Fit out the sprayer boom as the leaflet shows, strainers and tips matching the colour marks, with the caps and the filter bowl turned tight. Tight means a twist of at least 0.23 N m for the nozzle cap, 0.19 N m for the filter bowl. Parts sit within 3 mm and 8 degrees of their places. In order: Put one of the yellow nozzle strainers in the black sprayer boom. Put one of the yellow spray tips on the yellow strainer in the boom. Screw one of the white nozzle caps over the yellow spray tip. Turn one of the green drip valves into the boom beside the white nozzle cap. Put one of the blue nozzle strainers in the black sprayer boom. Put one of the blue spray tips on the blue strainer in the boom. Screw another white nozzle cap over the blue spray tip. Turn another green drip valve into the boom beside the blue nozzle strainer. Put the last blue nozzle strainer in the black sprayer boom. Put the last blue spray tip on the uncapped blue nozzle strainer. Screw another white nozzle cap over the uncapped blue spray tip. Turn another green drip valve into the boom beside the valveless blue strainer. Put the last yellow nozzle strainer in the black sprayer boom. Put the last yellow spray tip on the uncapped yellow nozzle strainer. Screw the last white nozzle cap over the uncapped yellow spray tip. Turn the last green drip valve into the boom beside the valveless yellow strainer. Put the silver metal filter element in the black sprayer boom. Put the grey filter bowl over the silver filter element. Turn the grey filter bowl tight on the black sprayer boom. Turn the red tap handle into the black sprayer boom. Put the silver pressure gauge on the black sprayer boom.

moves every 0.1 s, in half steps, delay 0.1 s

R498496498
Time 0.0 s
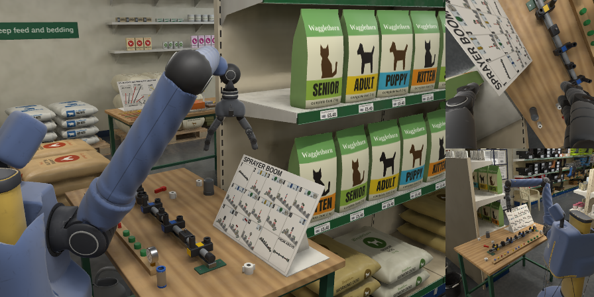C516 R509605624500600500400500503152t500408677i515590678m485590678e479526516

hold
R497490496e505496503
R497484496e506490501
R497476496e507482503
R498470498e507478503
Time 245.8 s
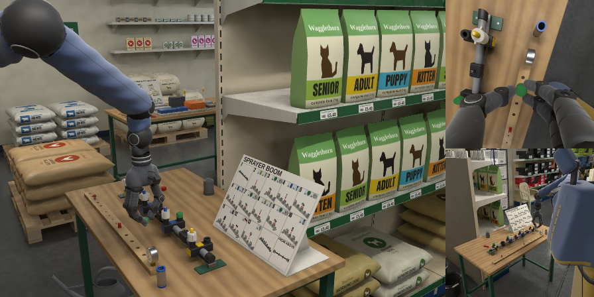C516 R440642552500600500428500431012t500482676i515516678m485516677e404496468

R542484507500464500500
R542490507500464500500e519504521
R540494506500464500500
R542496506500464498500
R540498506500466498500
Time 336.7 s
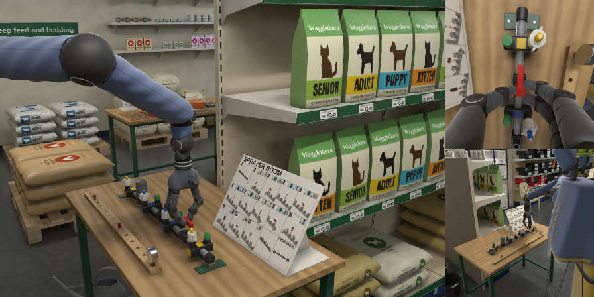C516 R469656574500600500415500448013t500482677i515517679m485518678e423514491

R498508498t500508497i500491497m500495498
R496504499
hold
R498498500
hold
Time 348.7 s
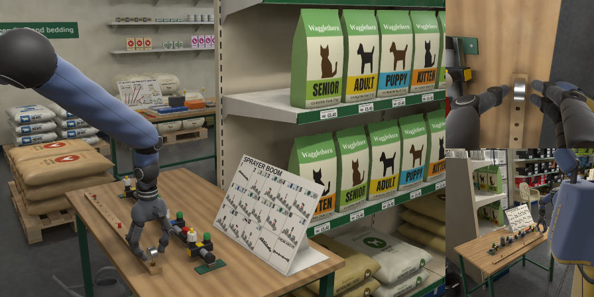C516 R445665536500600500416500446040t500468677i515531678m485530678e401511462

hold
Rt500505500
Rt500505500i500495500m500496500
Rt500505500i500495500m500496500
Rt500505500i500495500m500496500
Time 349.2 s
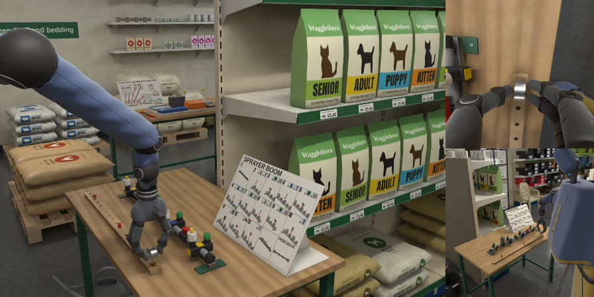C516 R445665536500600500416500446027t500475677i515525678m485525678e401511462

Rt500505500i500495500m500496500
Rt500505500i500495500m500496500
Rt500500499i500499500m500496501
Rt500503499i500498499m500499500
Rt500508497i500494498m500496498
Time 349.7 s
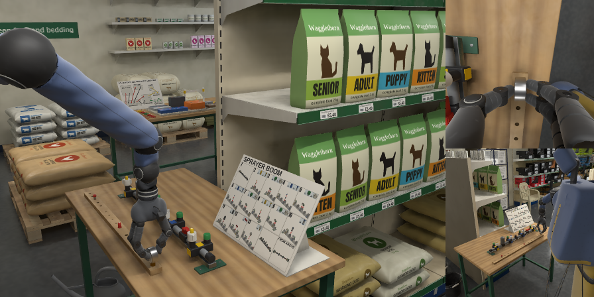C516 R445665536500600500416500446020t500478677i515521678m485521678e401511462

Rt500514495i500491497m500493497
R498496502t500514494i500489496m500491496
R498490502
R498482502t500513495m500490497
R498472502
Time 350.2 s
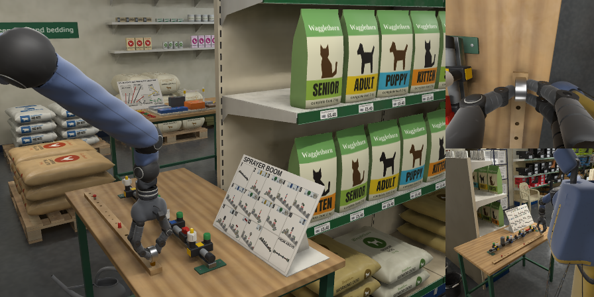C516 R445663536500600500416500446017t500481676i515520678m485521677e401511461

R496462503e494494493
R496450503
R498440500e488484490
R498430502
R498418509e486478491
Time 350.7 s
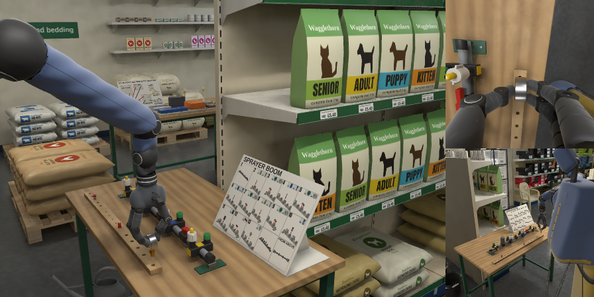C516 R445652536500600500416500446017t500481676i515520678m485521678e398507459

R497416525
R495424544e513488514
R497444566
R497466584e549512547
R495486593
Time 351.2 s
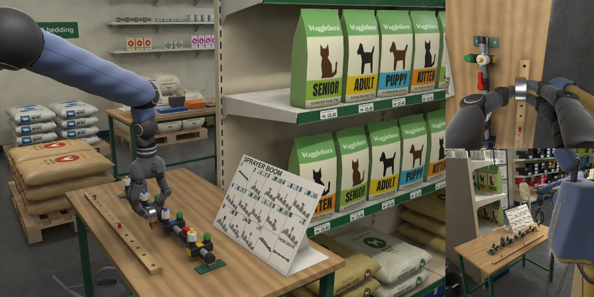C516 R445634547500600500416501446017t500481676i515520678m485521678e397502459

R493494595e558522561
R491498596
R491498594e557524568
R491496592
R493498591e552524571
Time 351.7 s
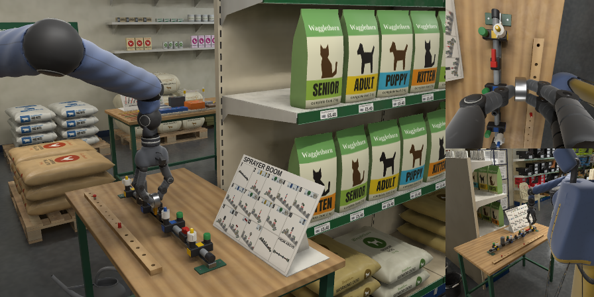C516 R444633572500600500416500446017t500481676i515520678m485521678e411507474

R493498591
R493498593
R493498591
R493498591e543526579
R494496589
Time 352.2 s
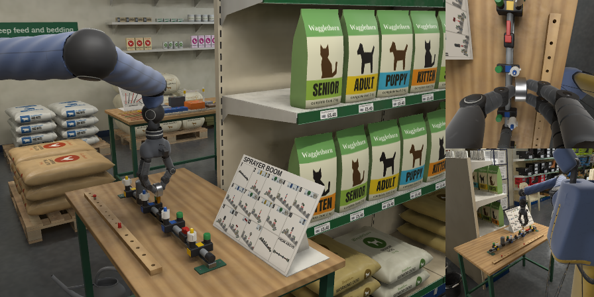C516 R442633596500600500416500446017t500481676i515520678m485521678e424512493

R495498585
R492512571e529522570
R493520557
R495532534
R496540511
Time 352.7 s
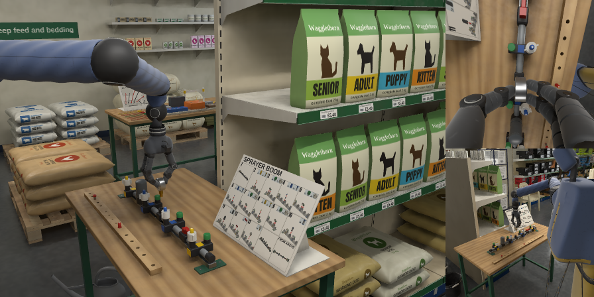C516 R442637616500600500416499446017t500481676i515520678m485521678e433517512

R498536500
R497528496
R497518496
R497510496
R498504498
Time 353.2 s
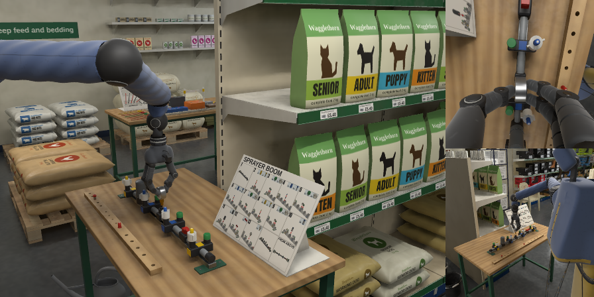C516 R442646616500600500416500446017t500481676i515520678m485521678e434518517

hold
Rt500512496i500489496m500490496
hold
hold
hold
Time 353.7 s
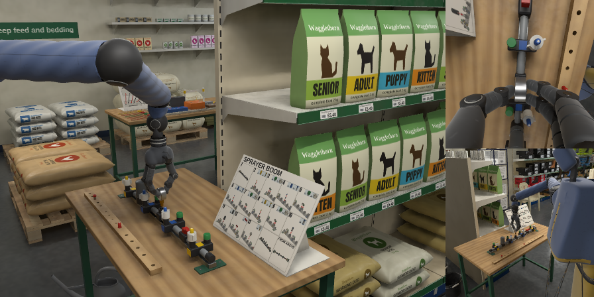C516 R442647616500600500416500446017t500481676i515520678m485520677e434518517

R497494496
hold
R495496497
hold
hold
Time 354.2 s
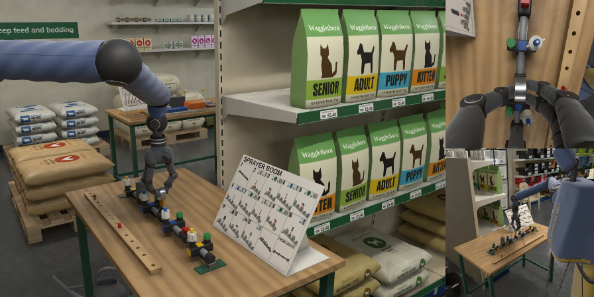C516 R442646616500600500416500446017t500481676i515520678m485520677e434518517

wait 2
R496498501498500498500
R496502501
R495504503498500498500
R495506503498500498500
R495506503
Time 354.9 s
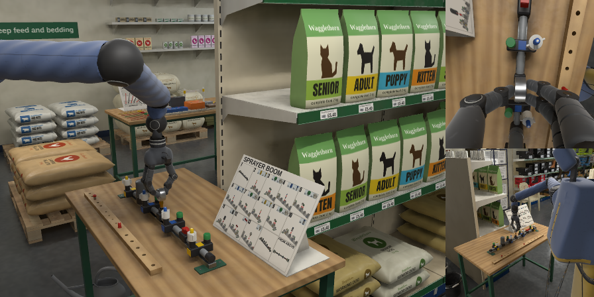C516 R441648616501600498416500446017t500481676i515520678m485520677e435518518

R496506501498500500500
R496504499
R496506499
R496506499
R498504498
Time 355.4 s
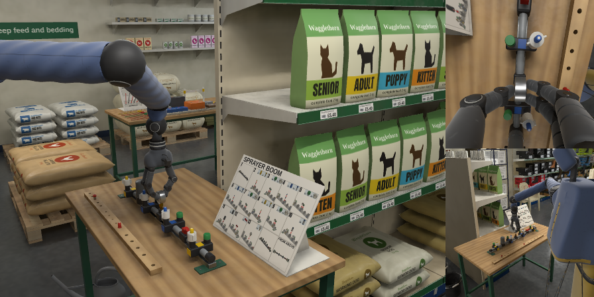C516 R441650617501600497416499446017t500481676i515520678m485520677e435519521

hold
hold
R496498499
hold
hold
Rt500515494i500487496m500488496
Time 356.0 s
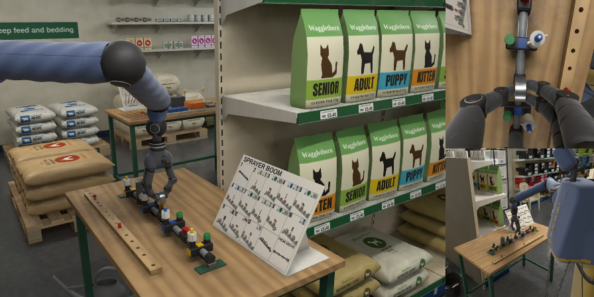C516 R441651617501600497416499446017t500481676i515520678m485520677e436519522

R497498496t500519492i500484494m500485494
R497502496
R498504498t500520491i500484494m500484494
R498504498
R498502498
R498502498
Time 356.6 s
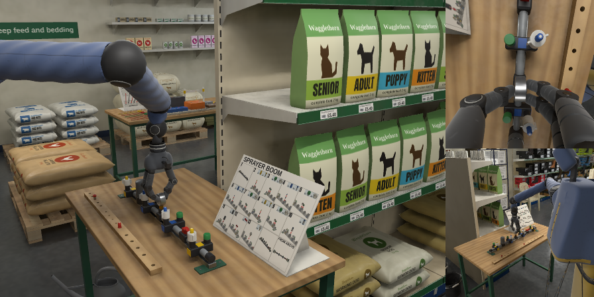C516 R441653617501600497416499446016t500481676i515520678m485520677e436519522

R498502498
R498504498
R496508499
R496510499
R498512498
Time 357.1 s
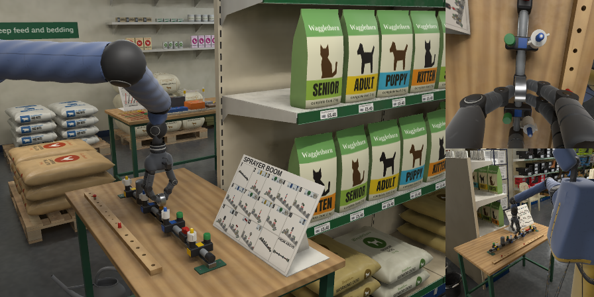C516 R441653617501600497416499446016t500481676i515519677m485520677e436519522

R498514498t500520491m500486495
hold
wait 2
R498510498
R498506498
R496502499
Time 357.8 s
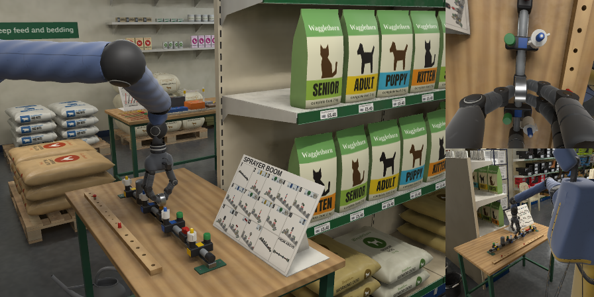C516 R441653617501600497416499446016t500482675i515520677m485520676e436519523

R496498499
R496496499
R496496499
hold
hold
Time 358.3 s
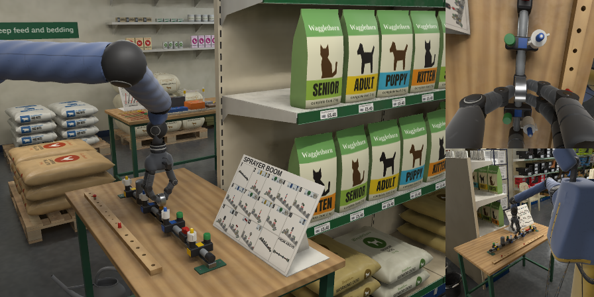C516 R441653617501600497416499446016t500481676i515520677m485520677e436519522

R498494498
R498492498
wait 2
Rt500510496i500492497m500493498
Rt500499500i500499500m500499500
Rt500499500i500501500m500501500
Rt500498500i500503500m500503500
R498496498t500497500i500504500m500504500
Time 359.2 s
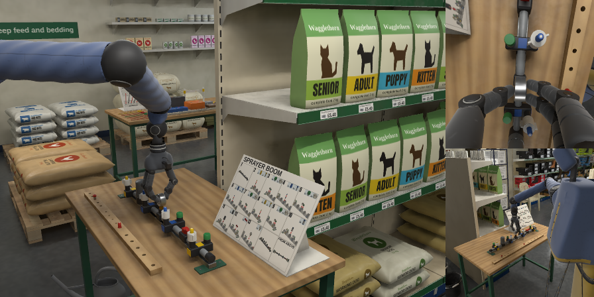C516 R441653617501600497416499446020t500479676i515521678m485522677e436519522

Rt500491500i500508500m500508500
Rt500482500i500515500m500516500
Rt500477500i500522500m500523500
Rt500482500m500516501
hold
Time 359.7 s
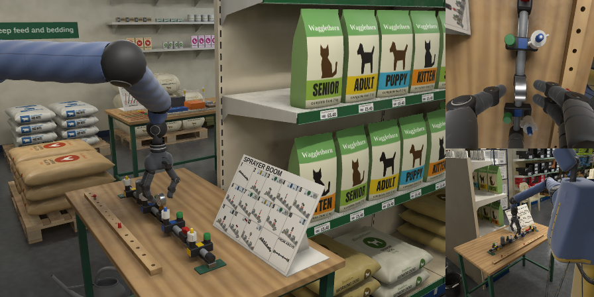C516 R441653617501600497416499446059t500459676i515540678m485541678e436519522

Rm500503500
hold
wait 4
R496492499
R496486499
R498478498
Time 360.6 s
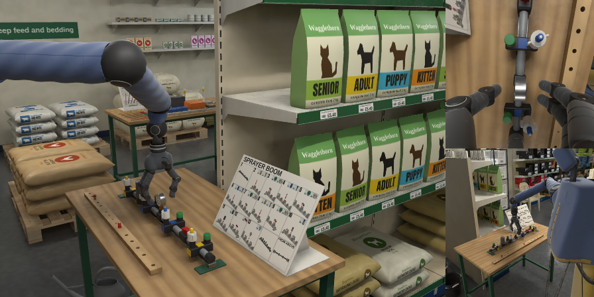C516 R441652617501600497416499446071t500452676i515546678m485547678e436519522

R498468498502500500500
R498456498
R498444498502500500500
R497432495
R496422489502500502500e489498468
